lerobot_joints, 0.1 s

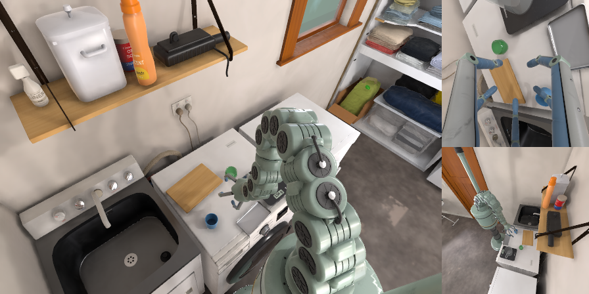R joints 18 21 7 35 -3 -18 -138, 464 -137 1062, 51 -15 -85, -21 93 -29, 92, tips 0 -55 191, 49 -16 192, 30 41 191, -30 41 191, -49 -16 191. Torso joints 486. Camera 76 288 2060, 48 -42 -77, -64 -77 3
{"j1.pos": 18.1, "j2.pos": 21.0, "j3.pos": 7.4, "j4.pos": 35.1, "j5.pos": -2.6, "j6.pos": -18.3, "j7.pos": -137.9, "grip.pos": 51, "thumb_x.pos": 0.0, "thumb_y.pos": -54.9, "thumb_z.pos": 191.5, "index_x.pos": 49.2, "index_y.pos": -16.0, "index_z.pos": 191.5, "middle_x.pos": 29.8, "middle_y.pos": 41.0, "middle_z.pos": 191.3, "ring_x.pos": -30.1, "ring_y.pos": 41.4, "ring_z.pos": 191.2, "little_x.pos": -48.9, "little_y.pos": -15.9, "little_z.pos": 191.5, "t1.pos": 485.6}

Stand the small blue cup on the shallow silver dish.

{"j1.pos": 13.3, "j2.pos": 21.7, "j3.pos": 5.5, "j4.pos": 34.7, "j5.pos": -1.7, "j6.pos": -18.1, "j7.pos": -138.9, "grip.pos": 41, "thumb_x.pos": 0.0, "thumb_y.pos": -50.1, "thumb_z.pos": 191.0, "index_x.pos": 41.3, "index_y.pos": -13.5, "index_z.pos": 190.5, "middle_x.pos": 25.9, "middle_y.pos": 35.3, "middle_z.pos": 190.2, "ring_x.pos": -26.0, "ring_y.pos": 35.0, "ring_z.pos": 190.2, "little_x.pos": -41.9, "little_y.pos": -13.7, "little_z.pos": 190.4, "t1.pos": 485.2}
